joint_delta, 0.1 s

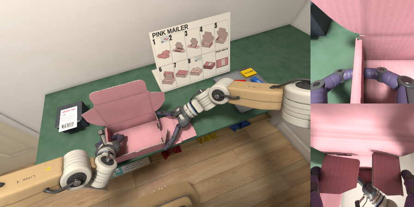R joints 58 32 -90 63 -34 33 -58, 423 -103 38, 0 83 -56, -100 0 0, 126, tips 0 -84 141, 0 81 143. L joints 63 14 -109 88 -28 -68 -135, 474 109 16, 73 1 -68, 1 -100 -1, 6, tips 0 10 128, 0 -13 130. Torso joints 554. Base. Camera 179 -48 610, 55 -12 -83, -31 -95 -7

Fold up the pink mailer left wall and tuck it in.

R501500500500499500501499t500501500i500500500 L514478419481576497507497t500499500i500503498 T499 B500500500
